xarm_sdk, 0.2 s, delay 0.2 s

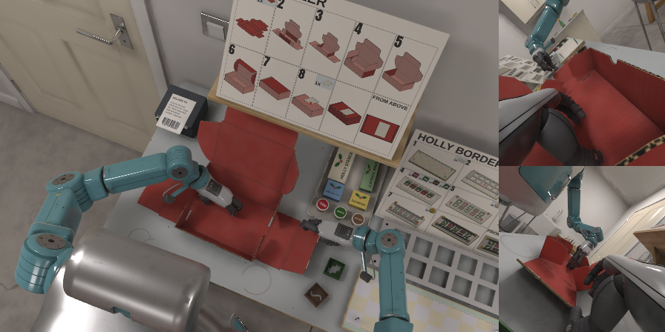R 439 -204 909, 0 49 -87, -2 87 49, 27, tips 16 18 106, 16 76 108, 6 43 74. L 408 59 877, 0 -1 -100, -9 100 -1, 59, tips 15 -8 124, 21 -83 125, 4 -82 125. Base. Camera 24 -215 2281, 35 17 -92, 44 -90 0
right.set_servo_cartesian([439.1, -203.7, 908.9, 150.4, 0.2, -179.1])
right.set_gripper_position(240)
right.move_thumb(15.7, 17.6, 106.2)
right.move_index(16.1, 76.0, 107.7)
right.move_middle(6.1, 43.5, 74.4)
left.set_servo_cartesian([407.6, 58.8, 876.8, -179.6, 0.2, -174.7])
left.set_gripper_position(524)
left.move_thumb(15.1, -8.1, 123.8)
left.move_index(20.7, -82.8, 124.9)
left.move_middle(3.9, -81.8, 124.8)
base.move(0.0, 0.0, 0.0)

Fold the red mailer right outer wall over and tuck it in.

right.set_servo_cartesian([440.1, -183.9, 920.2, 150.0, 0.0, -178.6])
right.set_gripper_position(237)
right.move_thumb(16.7, 17.6, 106.2)
right.move_index(16.2, 76.1, 107.7)
right.move_middle(6.1, 43.5, 74.5)
left.set_servo_cartesian([406.4, 60.4, 868.5, -179.3, -0.2, -174.8])
left.set_gripper_position(519)
left.move_thumb(15.2, -10.9, 124.2)
left.move_index(20.7, -83.8, 124.9)
left.move_middle(3.9, -83.3, 125.0)
